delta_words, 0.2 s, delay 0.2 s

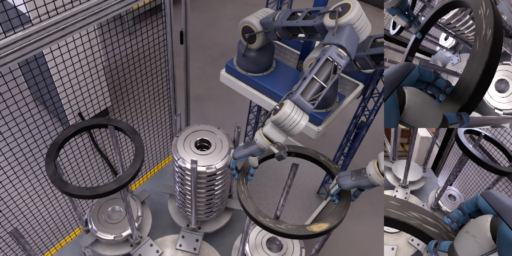R 143 865 583, 0 93 -37, -97 9 22, 21, tips 11 23 104, 13 57 105, 2 57 105, -11 55 102. L 401 842 507, 6 99 -12, 96 -9 -28, 22, tips 12 -22 104, 18 -56 104, 4 -56 105, -11 -59 102. Camera 1940, 0 75 66, 100 0 0

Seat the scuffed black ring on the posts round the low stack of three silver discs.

R left 1 down 8 away 1 close 14t504539479i504476491m501488496r501494498 L down 8 tipaway 0 close 15t505462481i499519493m500511496r501509497
